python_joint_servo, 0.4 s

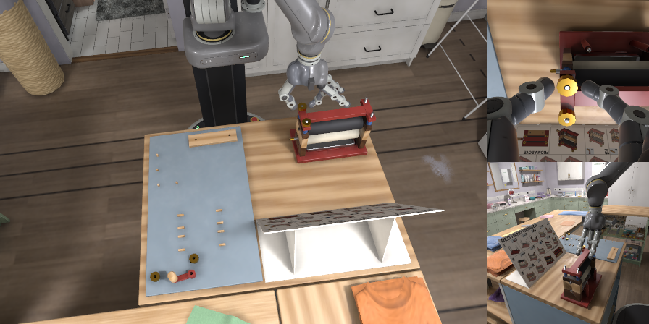R joints 7 14 45 120 -28 59 -59, 422 239 203, 0 1 -100, 4 100 1, 33, tips 0 -29 176, 30 122 160, 0 27 178, -30 125 157. Torso joints 806. Base. Camera 1158 -5 1055, -54 4 -84, 13 99 -4
arm.servo_j([0.130, 0.244, 0.784, 2.098, -0.491, 1.022, -1.021])
arm.gripper.move(0.033)
arm.move_thumb(0.000, -0.029, 0.176)
arm.move_index(0.030, 0.122, 0.160)
arm.move_middle(0.000, 0.027, 0.178)
arm.move_ring(-0.030, 0.125, 0.157)
torso.move(0.806)
base.move(0.000, 0.000, 0.000)

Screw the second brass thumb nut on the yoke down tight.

arm.servo_j([0.270, 0.289, 0.950, 2.098, -0.572, 1.043, -1.781])
arm.move_index(0.030, 0.126, 0.155)
arm.move_ring(-0.030, 0.124, 0.157)
